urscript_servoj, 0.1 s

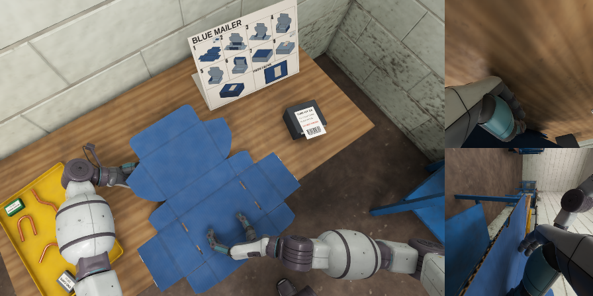R joints 22 33 -42 132 4 -38 -49, 519 19 20, 86 3 -50, 0 100 7, 90, tips 20 3 153, 30 113 155, 6 114 154. L joints 83 24 -53 44 107 -99 92, 815 109 67, -31 -95 1, 23 -7 97, 4, tips 21 -46 153, 30 -70 155, 6 -70 155. Torso joints 468. Base. Camera 483 57 978, 28 -18 -94, -56 -83 0
servoj([0.3815, 0.5684, -0.7355, 2.3031, 0.0773, -0.6708, -0.8478]) # right
rq_move(63) # right
set_thumb([0.020, 0.003, 0.153]) # right
set_index([0.030, 0.113, 0.155]) # right
set_middle([0.006, 0.114, 0.154]) # right
servoj([1.4445, 0.4215, -0.9278, 0.7615, 1.8694, -1.7324, 1.6127]) # left
rq_move(247) # left
set_thumb([0.021, -0.046, 0.153]) # left
set_index([0.030, -0.070, 0.155]) # left
set_middle([0.006, -0.070, 0.155]) # left
set_torso([0.468])
set_base([0.000, 0.000, 0.0000])

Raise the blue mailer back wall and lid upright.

servoj([0.3819, 0.5681, -0.7375, 2.2956, 0.0790, -0.6644, -0.8479]) # right
rq_move(61) # right
set_thumb([0.022, 0.003, 0.153]) # right
set_index([0.030, 0.114, 0.155]) # right
servoj([1.4459, 0.4034, -0.9269, 0.7527, 1.8611, -1.7213, 1.6187]) # left
set_middle([0.006, -0.071, 0.154]) # left
set_base([0.000, 0.000, 0.0001])
